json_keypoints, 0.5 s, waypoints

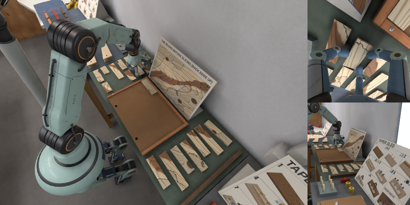R 409 303 14, 5 1 -100, -99 -16 -5, 42, tips 0 -32 133, 23 15 132, -23 15 132. Base. Camera 208 -352 693, 23 49 -84, 90 -44 0
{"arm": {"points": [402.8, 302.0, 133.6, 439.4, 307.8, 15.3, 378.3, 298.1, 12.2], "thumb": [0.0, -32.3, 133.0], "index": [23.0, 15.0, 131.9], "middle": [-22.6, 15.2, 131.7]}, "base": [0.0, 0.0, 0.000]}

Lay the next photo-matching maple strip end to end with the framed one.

{"arm": {"points": [356.5, 249.8, 170.6, 385.3, 254.4, 51.9, 339.5, 247.0, 49.6], "thumb": [0.0, -25.7, 131.0], "index": [20.4, 10.8, 130.2], "middle": [-20.4, 11.5, 130.1]}, "base": [-0.2, 0.0, 0.000]}
